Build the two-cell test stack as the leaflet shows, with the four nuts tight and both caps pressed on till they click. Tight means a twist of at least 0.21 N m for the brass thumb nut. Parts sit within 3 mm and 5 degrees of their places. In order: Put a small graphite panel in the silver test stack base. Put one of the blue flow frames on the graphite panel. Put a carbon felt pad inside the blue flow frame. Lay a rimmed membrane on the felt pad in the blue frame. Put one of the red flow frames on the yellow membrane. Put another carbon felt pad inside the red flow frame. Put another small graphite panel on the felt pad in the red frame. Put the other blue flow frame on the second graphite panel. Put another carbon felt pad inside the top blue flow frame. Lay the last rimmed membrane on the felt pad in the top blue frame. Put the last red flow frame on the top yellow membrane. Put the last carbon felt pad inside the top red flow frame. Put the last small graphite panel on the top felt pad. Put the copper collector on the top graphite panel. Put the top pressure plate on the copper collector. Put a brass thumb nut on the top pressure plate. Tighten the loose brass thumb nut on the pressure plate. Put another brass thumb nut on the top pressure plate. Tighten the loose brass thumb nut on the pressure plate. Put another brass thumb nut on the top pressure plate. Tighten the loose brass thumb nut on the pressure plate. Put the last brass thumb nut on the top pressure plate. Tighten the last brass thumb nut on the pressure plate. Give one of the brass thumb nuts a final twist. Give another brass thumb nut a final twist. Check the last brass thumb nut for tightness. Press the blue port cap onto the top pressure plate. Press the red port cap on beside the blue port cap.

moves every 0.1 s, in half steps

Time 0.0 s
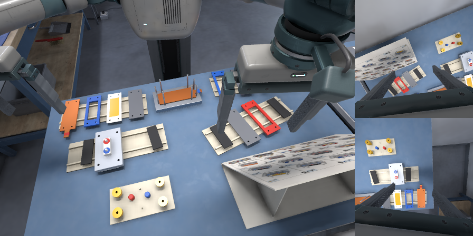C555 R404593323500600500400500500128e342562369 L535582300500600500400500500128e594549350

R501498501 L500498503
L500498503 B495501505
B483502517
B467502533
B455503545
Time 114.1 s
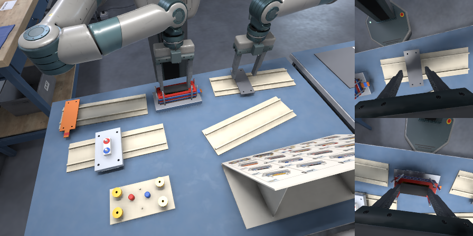C555 R491634378498599485598505521093e415569354 L562640399499600500599501514076e638567436

R502504509507500499500
R503506506516500497500 L499500501
R500508503521500497500 L500516500
R497508500523500495500 L501532499
R497506500517500495500 L503542500
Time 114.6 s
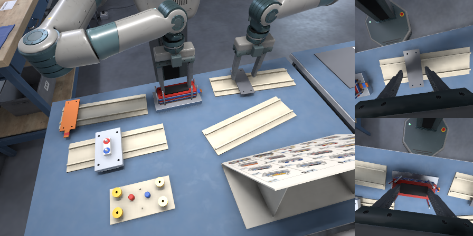C555 R492635379499600496598501521093e412572355 L562642399499600500599501514076e638568436

R499504499 L501540501
R497502500 L500526503
L499512501
R497502500
hold
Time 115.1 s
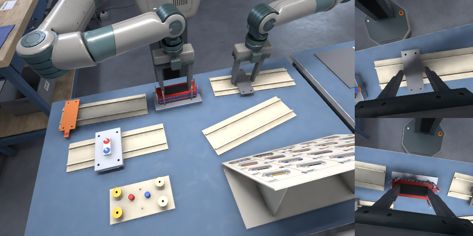C555 R492636379500600500598500521093e410573355 L562648399499600500599501514076e638572436

hold
R497502500500500500514 L499498501500500500471
R497502500500500500511
hold
hold
R499486501 L497484503
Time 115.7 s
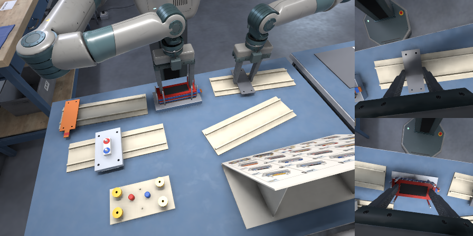C555 R492636379500600500598500521104e410573355 L562648399499600500599501514057e638572436

R499460501 L496460501500502500500
R490426501500494500500 L490428498500506500500e495458488
R474398502499484499500 L482400495500512500500e491442478
R445406499500460500472 L462390491499522499500
R410444493500432500500 L437396484499536499500
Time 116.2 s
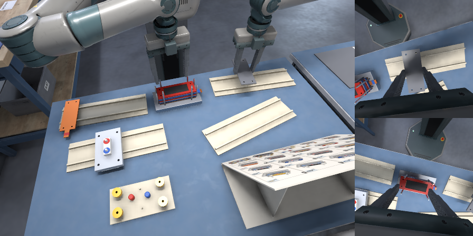C555 R486620379500600500594500535083e407563355 L559631398499600499600501506057e637563434

R386482484500410500500 L412414477500550497500
R374508479500398500500 L392442470502562496500
R371516479500394500500 L380468468502568496500e401476379
R369518481500392503500 L374486468499572496500e390486381
R371518482499394501500 L373494469497574497500e385490391
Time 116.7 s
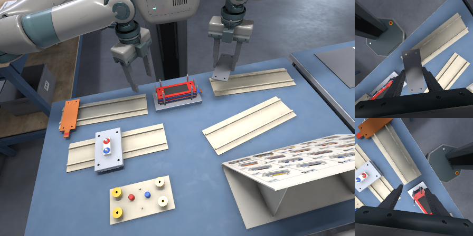C555 R460621374500600500544500590076e379565364 L535621391502600499591498459057e619555410

R375522484499394501500 L376494470497574497500e389492404
R379522483500396500500 L383492469496572498500
R383522481500398503500 L387492470496568498500
R386520479500402503500 L390496470496568498500
R388522480500402503500e409502587 L394500472496566498500
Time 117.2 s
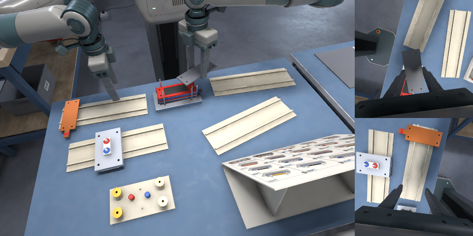C555 R434626369500600500470500595076e353569382 L510620384504600496558495418057e594554392

R388522480500402500500e416496592 L398504474497564500500
R386524481499402501500e419492595 L415508477497552500500
R385524483499402501500 L431510484499542501500
R386522484499402501500 L452514489499530501500
R386518484499402501500 L466520493499522501500
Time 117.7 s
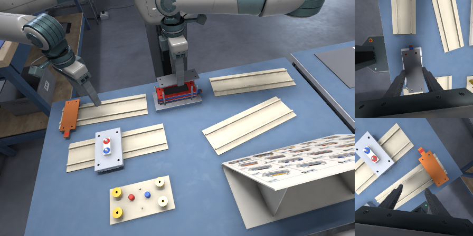C555 R409632365500600500414500551076e335567403 L493623379502600494527494404057e577555384

R386520484499402501500 L479520498499514501500
R383522481499402501500
R395528482500412503500
R414532486500428503500
R444530491500452503500
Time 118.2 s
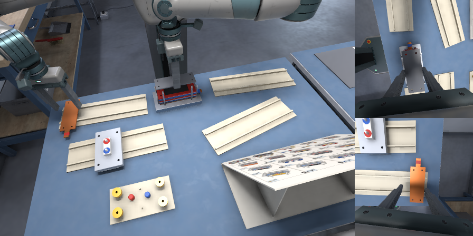C555 R387638361500600500401500489076e326566420 L491625379501600494522493403057e575558383

R472518496
L501498501
hold
hold
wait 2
R504498502 L503498503
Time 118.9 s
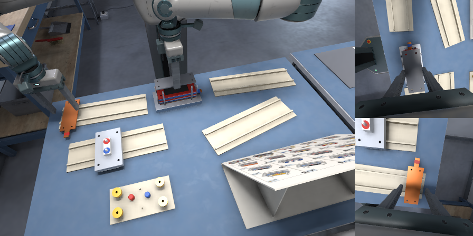C555 R384640360499600500402499483076e326566422 L491625379501600494522493403057e575558383

R506496503 L506498503
R506496503
hold
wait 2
L503500503
L503502503
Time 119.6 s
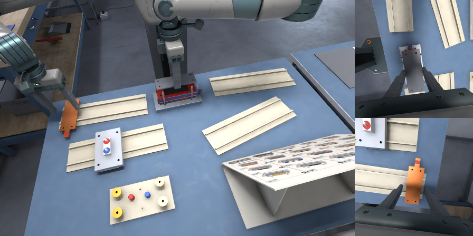C555 R385640361499600500402499483076e326566421 L492625379501600494522493403057e576558383

hold
hold
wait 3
L499500501
L500504503
L500506503
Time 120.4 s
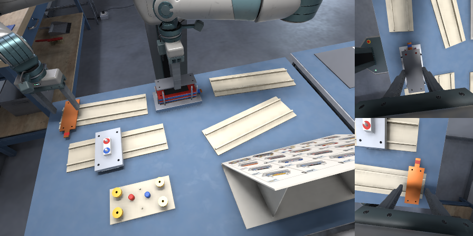C555 R385640361499600500402499483076e326566421 L492626379501600494522493403057e576558383

L501508504
L501508504
L500510503
L500514503
R501500501 L500518503
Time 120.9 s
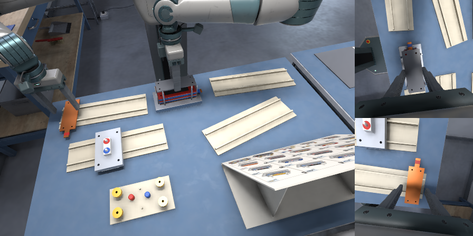C555 R385640360499600500402499483076e326566421 L492629379501600494522493403057e575560383

R501516499 L503528503507500502500
R500532494499498499500 L504538502514500504500
R500544497 L503536503514500504500
R500544500 L501526501
R500530503
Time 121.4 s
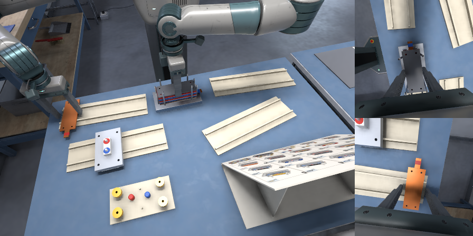C555 R385647360500600500402500482076e326567421 L492635379500600501522501403057e576566384

hold
hold
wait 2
R504494502
R506492503500502500471 L501502504500500500514
L501502504500500500511
